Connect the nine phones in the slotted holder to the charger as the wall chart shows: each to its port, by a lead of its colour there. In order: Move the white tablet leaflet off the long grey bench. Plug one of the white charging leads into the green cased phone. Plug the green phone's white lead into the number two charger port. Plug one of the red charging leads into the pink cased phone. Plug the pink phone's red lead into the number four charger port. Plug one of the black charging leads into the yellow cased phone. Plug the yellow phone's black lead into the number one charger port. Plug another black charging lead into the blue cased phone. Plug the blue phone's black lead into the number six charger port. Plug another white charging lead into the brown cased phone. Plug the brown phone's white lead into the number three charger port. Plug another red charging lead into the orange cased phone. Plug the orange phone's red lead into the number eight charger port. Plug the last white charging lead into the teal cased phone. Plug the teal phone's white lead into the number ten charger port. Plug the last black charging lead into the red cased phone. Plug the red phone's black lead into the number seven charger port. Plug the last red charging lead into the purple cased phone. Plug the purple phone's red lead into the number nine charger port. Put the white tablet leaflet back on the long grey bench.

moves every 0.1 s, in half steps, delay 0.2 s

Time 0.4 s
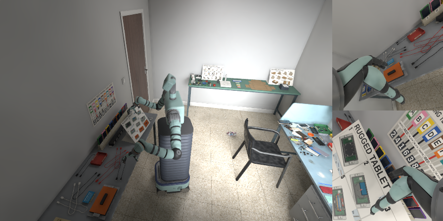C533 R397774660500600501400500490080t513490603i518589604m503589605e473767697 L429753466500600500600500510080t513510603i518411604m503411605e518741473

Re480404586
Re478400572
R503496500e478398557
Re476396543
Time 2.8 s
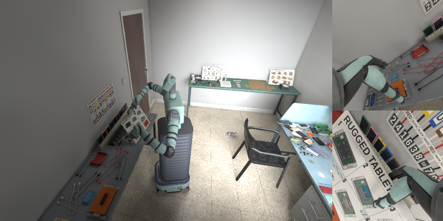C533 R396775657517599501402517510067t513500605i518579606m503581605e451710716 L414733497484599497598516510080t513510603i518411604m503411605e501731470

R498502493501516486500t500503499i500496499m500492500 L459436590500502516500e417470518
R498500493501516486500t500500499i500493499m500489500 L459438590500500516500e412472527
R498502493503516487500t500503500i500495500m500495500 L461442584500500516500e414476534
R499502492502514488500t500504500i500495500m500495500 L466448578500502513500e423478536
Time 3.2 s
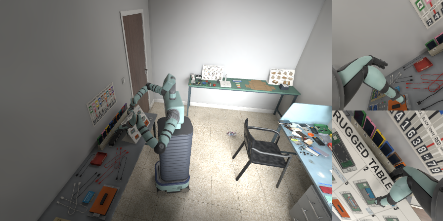C533 R396776655528596499407528522051t513507605i518571605m504571605e446710711 L404720516473596497596527510080t513510603i518411604m503411605e482723474

R502500494501510493500t500504500i500497500m500497500 L476458560500502510500e440484531
R501496498501506496500t500504500i500495500m500495500 L485470539
Rt500504500i500495500m500495500 L495484519502500504500
Rt500504500i500495500m500495500
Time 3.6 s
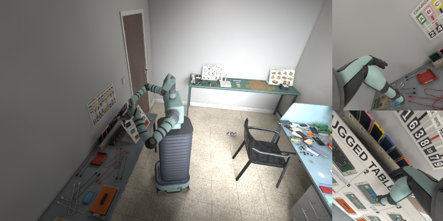C533 R395777654534594497411533530042t513511605i518566605m504566605e444710709 L398712529467594496594533509080t513510603i518411604m503411605e471719480

R504498498500500500500t500504500i500495500m500495500
Rt500504500i500496500m500495500
Rt500504500i500496500m500495500
Rt500505500i500496500m500495500
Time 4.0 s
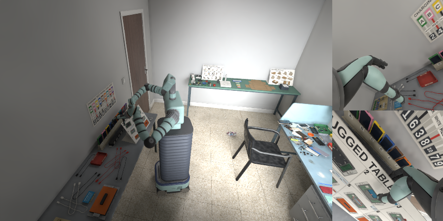C533 R395777654535594497411534530030t513516605i518559605m504559605e443710708 L398711530466594497593534510080t513510603i518411604m503411605e468718481

Rt500505500i500496500m500495500
Rt500505500i500496500m500495500
Rt500505500i500495500m500495500
Rt500505500i500495500m500495500
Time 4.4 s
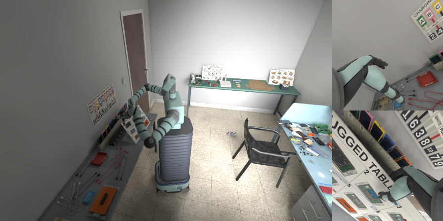C533 R395777654535594497411534530019t513522605i518554605m504553605e443710708 L397711530466594497593534510080t513510603i518411604m503411605e468718481

Rt500505500i500495500m500495500
Rt500505500i500495500m500495500
Rt500505500i500495500m500494500
Rt499505500i500495500m500495500
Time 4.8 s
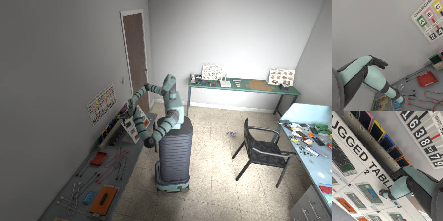C533 R395777654535594497411534530007t513528605i518549605m504547606e443710708 L397711530466594497593534510080t513510603i518411604m503411605e468718481

Rt499506500i500495500
Rt500505499i500496499m500498499
Rt502516493i499490495m500494496
Rt504527486i499484491m501489494
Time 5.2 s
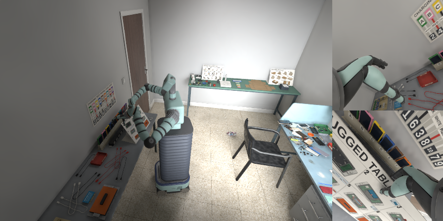C533 R395777654535594497411534530000t513531605i518544606m504544606e443710708 L397711530466594497593534510080t513510603i518411604m503411605e468718481

Rt504531482i498481489m501488493
hold
Ri499481489m499487492
hold
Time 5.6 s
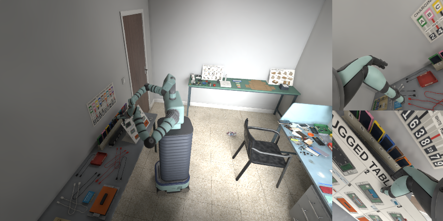C533 R395777654535594497411534530000t513534604i517543605m505544606e443710708 L397711530466594497593534510080t513510603i518411604m503411605e468718481

R503494500 L504496501
R504492501 L506494499
hold
hold
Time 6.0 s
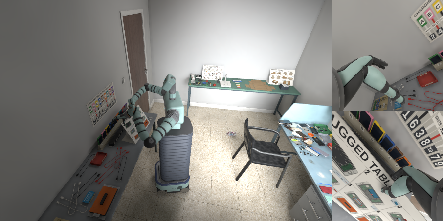C533 R395777654535594497411534530000t512534604i518543605m502543605e443710708 L398710530466594497593534510080t513510603i518411604m503411605e468718481

hold
R514490496
R530482491
R538478487
R540472488
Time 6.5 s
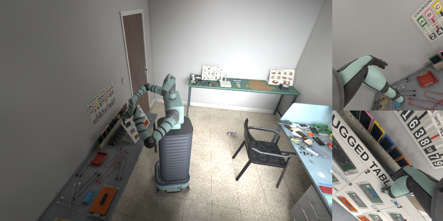C533 R397776653535594497411534530000t512534604i518543605m502543605e444708709 L398710530466594497593534510080t513510603i518411604m503411605e468718481

R534464489
R526456493
R515448494
R507444498
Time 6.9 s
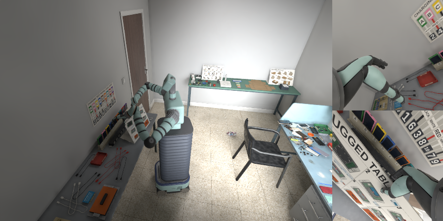C533 R405770651534594497411534530000t513533604i518543605m502542605e445704711 L398710530466594497593534510080t513510603i518411604m503411605e468718481

R503448500
R503458500
R503474500
hold
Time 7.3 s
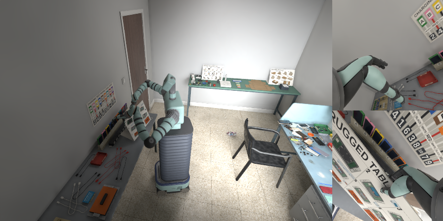C533 R406759650534594497411534530000t513533604i518543605m502542604e446698711 L398710530466594497593534510080t513510603i518411604m503411605e468718481

hold
hold
hold
B500499499
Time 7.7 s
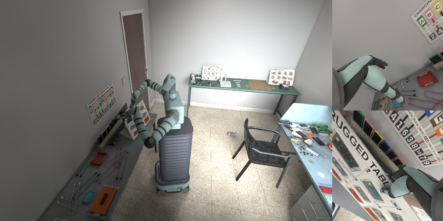C533 R406757650535594497411534530000t513533604i518543605m502542604e446697711 L398710530466594497593534510080t513510603i518411604m503411605e468718481

B497494491
R502496501 B492486477
L507494511 B487476461
B483468448
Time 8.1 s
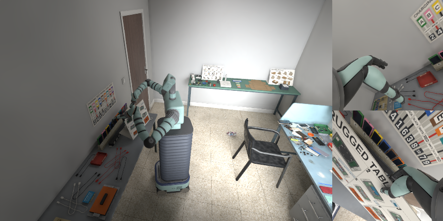C533 R407757653535594497412534532000t513533604i517542604m502542605e451697716 L396711533466594498594534508080t513510603i518411604m503411605e466718486

B479462439
B477459434
B477459434
L503498490500500500500 B479463439
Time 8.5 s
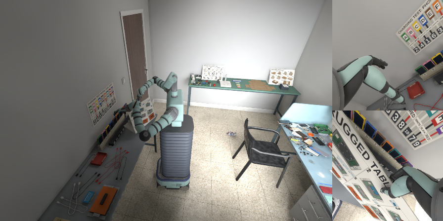C533 R425758687534594490418534546000t513533604i518542604m502542605e481697743 L395710571466594503594534492080t513510603i518411604m503411605e453718513

B482469448
B487476462
B493485477
B497493489
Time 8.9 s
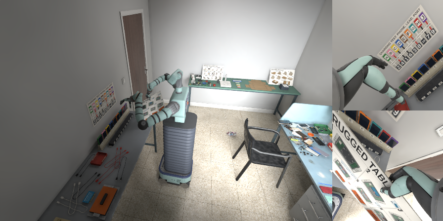C533 R450758718531594485427534560000t513533604i517543604m502541604e510697760 L400710609467594508591534475080t513510603i518411604m503411605e448718538

B499491487
B499481473
B497470457
Rt502531483i498482490m502489494 B495461445
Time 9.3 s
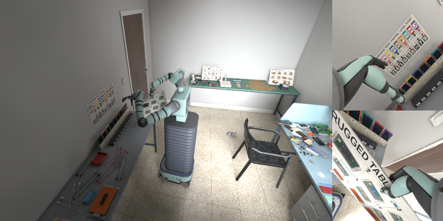C533 R456757724531594484431534564000t513533604i517543604m502542604e520697767 L399711617468594511589534471080t513510603i518411604m503411605e444718549

B495455437
B494453434
B494454435
B495459441
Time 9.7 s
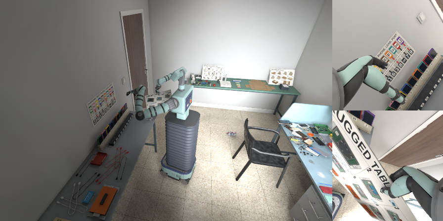C533 R482758756527594478443534575000t513533604i518542604m504542605e554697785 L408710661470594516583534455080t513510603i518411604m503411605e438717585

B496467452
B497476466
B499487482
B501493490
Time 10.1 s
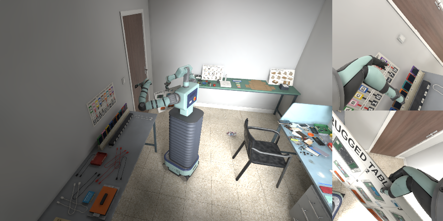C533 R510758778523594474456534583000t513533604i518542604m504542605e582697794 L422710696473594521574534442080t513510603i518411604m503411605e439718612

B504488483
B507477468
B510467453
B511459442
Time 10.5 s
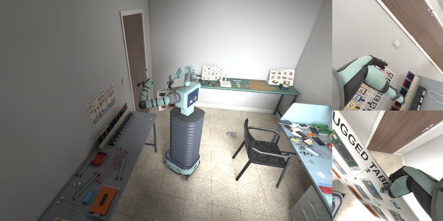C533 R517757782522594473461534586000t513533604i518542604m504542605e593697798 L424711706475594523571534439080t513510603i518411604m503411605e438718627

B512453436
B513452434
B512455437
B510461445
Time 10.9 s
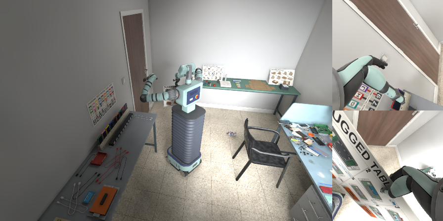C533 R545758805517594469475534591000t513533604i518542604m504542605e618697805 L440711744478594526560534428080t513510603i518411604m503411605e440718658

B508470458
B506480472
B502492488
hold
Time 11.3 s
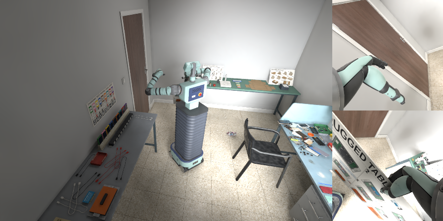C533 R578758821511594467491534594000t513533604i518542604m504542605e650697809 L465710780483594529547534418080t513510603i518411604m503411605e448718696

hold
hold
hold
hold
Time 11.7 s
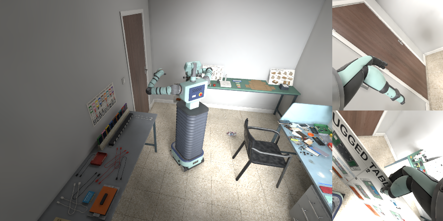C533 R579757821511594467492534594000t513533604i518542604m504542605e651697809 L465711780484594530546534418080t513510603i518411604m503411605e449718697

hold
hold
hold
hold
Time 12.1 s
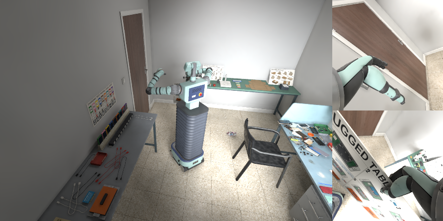C533 R580758822511594467492534594000t513533604i518542604m504542605e651697809 L466710782483594530546534418080t513510603i518411604m503411605e449718697

B500500498
B502499490
B503499480
B505498470
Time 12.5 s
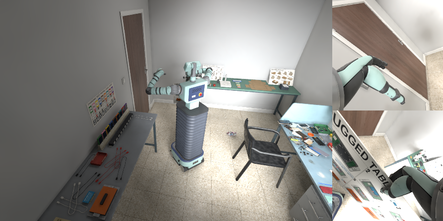C533 R580757821511594467493534594000t513533604i518542604m504542605e652697809 L466710782484594530545534418080t513510603i518411604m503411605e449718699

B507497460
B508497451
Rt503531482i498483491 B509497443
B510496436
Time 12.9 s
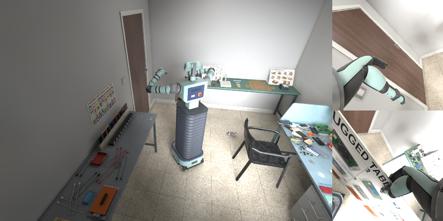C533 R592757823508594466503534594000t513533604i518542604m504542605e664697802 L475711796487594531537534413080t513510603i518411604m503411605e449718717

B511495431
B511495427
B512494423
B513494422
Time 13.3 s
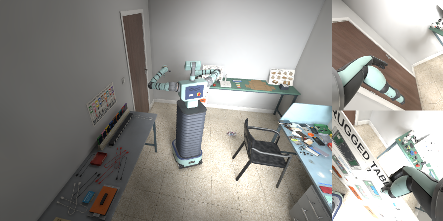C533 R616757823501594465522534592000t513533604i517543605m504542605e683697787 L495710819493594533518534408080t513510603i518411604m503411605e455718749

B512495423
B512495424
B512495427
B511495432
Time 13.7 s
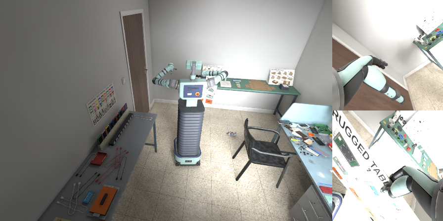C533 R644758817492594466543534584000t513533604i517543605m504542605e700697765 L526711842501594534496534406080t513510603i518411604m503411605e469718783

B509496438
B508496445
B508497453
B507498462
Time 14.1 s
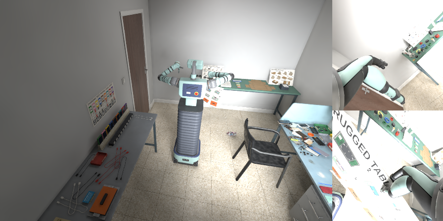C533 R665758806485594468559534573000t513533604i517543605m504542605e709697745 L555711855508594533477534409080t513510603i518411604m503411605e487718807

B504498471
B503499482
B501500492
hold
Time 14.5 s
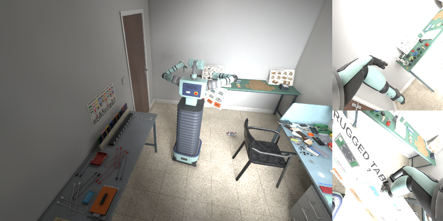C533 R676758798482594470566534567000t513533604i517543605m504542605e712697735 L571711859512594532467534412080t513510603i518411604m503411605e496718817

hold
hold
hold
hold
